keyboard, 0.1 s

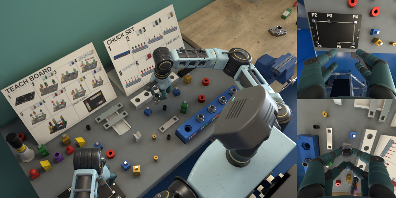R 52 961 704, -2 100 2, -73 -3 68, 19, tips 18 -17 130, 19 18 130, -19 5 130, -19 -5 130. L -162 928 294, 0 100 0, 75 0 67, 44, tips 19 30 131, 19 -30 131, -19 -30 131, -19 30 131. Base. Camera 1119, 0 82 57, 100 0 0

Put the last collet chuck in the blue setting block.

R> d19 s14 x15
